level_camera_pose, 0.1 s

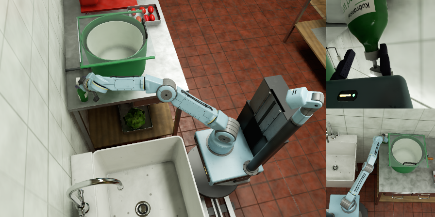R -408 1149 852, -77 56 32, -39 0 -92, 58. Base. Camera 2151, 4 85 53, 100 -5 0
R398787463423556532461500408058 B500500500

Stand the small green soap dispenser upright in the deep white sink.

R398787463423555533461500408058
